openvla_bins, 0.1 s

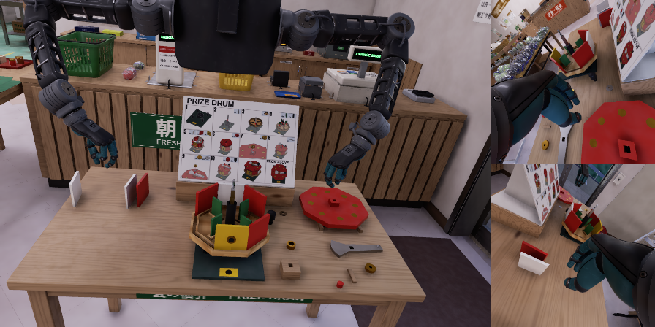R -435 -6 1021, -10 88 47, 98 18 -12, 22, tips 15 28 124, 23 65 126, 6 65 125, -10 40 66. L 294 61 1106, -10 88 47, 85 -17 50, 16, tips 15 -31 124, 24 -62 125, 6 -62 125, -10 -40 66. Base. Camera 1516, 10 -88 -47

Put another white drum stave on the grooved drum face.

113 126 135 129 115 121 60 128 128 128 128 128 128 128 128 128 128 128 128 128 128 128 128 128 128 42 128 128 128 128 128 128 128 128 128 128 128 128 128 128 128
